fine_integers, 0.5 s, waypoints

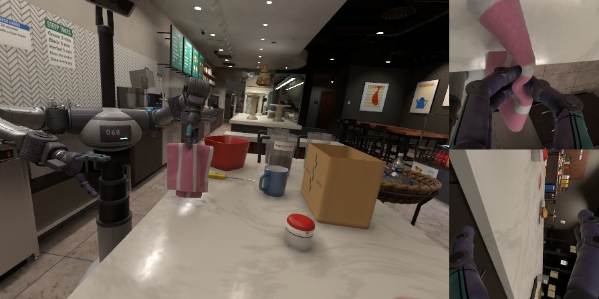R 471 -107 982, 72 62 -31, 22 22 95, 83, tips 0 -50 96, 8 49 97, -8 49 97. L 491 121 1044, 23 -23 -95, 67 -67 32, 0, tips 0 4 93, 8 -5 95, -8 -5 95. Camera 1007 -164 1176, -76 61 -22, 61 79 8
47093,-10669,98217,8935,20109,14450,8320,0,-4995,9597,760,4906,9686,-760,4912,9691,49094,12100,104432,26190,10826,1794,0,0,391,9344,760,-527,9518,-760,-511,9543

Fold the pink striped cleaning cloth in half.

47071,-10660,98220,8932,20107,14449,8320,0,-4954,9597,760,4898,9692,-760,4904,9697,49104,12114,104441,26191,10827,1802,0,0,-534,8802,760,293,9102,-760,328,9116
